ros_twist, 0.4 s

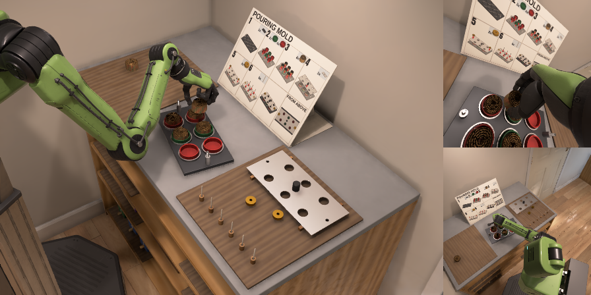R 495 -363 114, 0 0 -100, 64 -77 0, 43, tips 15 16 124, 24 72 125, 6 75 125, -10 43 56. Base. Camera -591 -1007 1120, 64 33 -69, 47 -88 1

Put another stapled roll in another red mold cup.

twist: {linear: {x: -0.005, y: -0.006, z: -0.002}, angular: {x: 0.00, y: -0.01, z: -0.03}}
gripper: {position: 0.028}
thumb: {thumb_x: 0.000, thumb_y: 0.000, thumb_z: 0.000}
index: {index_x: 0.000, index_y: 0.000, index_z: 0.000}
middle: {middle_x: 0.000, middle_y: 0.000, middle_z: 0.000}
ring: {ring_x: 0.000, ring_y: 0.000, ring_z: 0.000}
cmd_vel: {linear: {x: 0.000, y: 0.000}, angular: {z: 0.000}}
